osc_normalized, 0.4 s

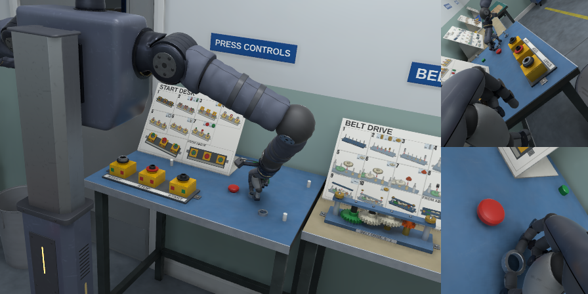R 412 -382 3, 0 0 -100, 86 50 0, 16, tips 17 25 107, 17 67 108, 7 44 64, -10 41 57, -21 40 52. L 398 359 171, -5 -26 -97, 16 95 -26, 19, tips 15 -23 125, 15 -70 125, 6 -43 74, -10 -41 66, -22 -39 59. Camera -843 -676 700, 88 30 -38, 36 -93 8

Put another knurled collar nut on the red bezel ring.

[-0.006, 0.000, 0.090, 0.000, 0.000, 0.000, 0.97, 0.000, 0.000, 0.000, 0.000, 0.000, 0.000, 0.000, 0.000, 0.000, 0.000, 0.000, 0.000, -0.004, 0.011, -0.009, 0.000, 0.000, 0.000, 0.000, 0.000, 0.000, 0.60, 0.000, 0.000, 0.000, 0.000, 0.000, 0.000, 0.000, 0.000, 0.000, 0.000, 0.000, 0.000, 0.000, 0.000, 0.000]
